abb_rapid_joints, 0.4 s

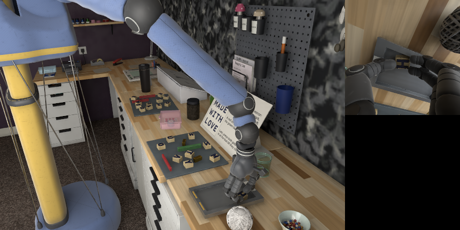R joints 65 67 -123 48 -37 25 -103, 533 -980 767, 0 0 -100, -98 -18 0, 28, tips 0 -26 158, 15 25 160, -15 25 160. Torso joints 933. Base. Camera -36 -1573 1460, 41 82 -41, 89 -46 -4
MoveAbsJ [64.9,66.9,-123.4,47.5,-36.8,25.2,-103.2], vmax, fine, tool0;
g_MoveTo 28.2;
Set_thumb [0.0,-25.8,158.3];
Set_index [15.2,25.0,159.5];
Set_middle [-15.2,24.7,159.8];
Set_torso [933.3];
Set_base [0.0,0.0,0.0];

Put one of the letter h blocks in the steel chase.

MoveAbsJ [64.4,66.6,-122.3,46.3,-37.8,25.7,-100.3], vmax, fine, tool0;
g_MoveTo 13.6;
Set_thumb [0.0,-18.1,154.8];
Set_index [15.2,18.1,157.5];
Set_middle [-15.2,16.8,157.7];
